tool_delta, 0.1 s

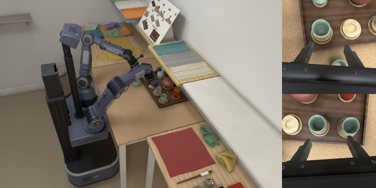R 142 1082 1335, 35 91 19, 50 -1 -87, 82. L 45 1103 1542, 53 84 9, 16 0 -99, 71. Base. Camera 1993, 2 65 76, 100 -3 0

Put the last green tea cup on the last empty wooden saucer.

R471534480498500504506 L479514492500495501497 B500500500
